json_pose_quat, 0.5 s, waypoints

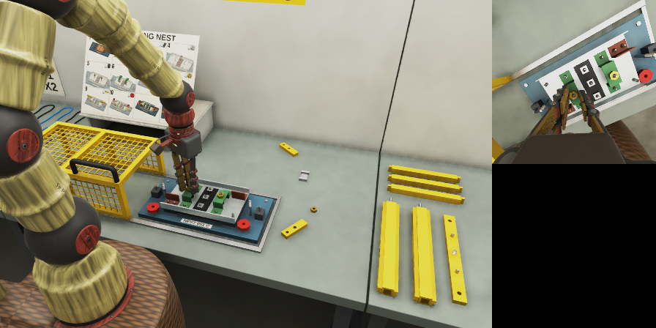R 408 -79 904, 1 0 -100, -48 -88 0, 22. Camera -364 -461 1603, 77 22 -60, 25 -97 -2
{"arm": {"position": [0.408, -0.079, 0.904], "rotation": [0.000, -0.969, 0.247, -0.003], "gripper": 0.022}}

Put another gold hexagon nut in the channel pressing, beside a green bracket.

{"arm": {"position": [0.426, -0.061, 0.955], "rotation": [0.000, -0.971, 0.238, -0.003], "gripper": 0.028}}
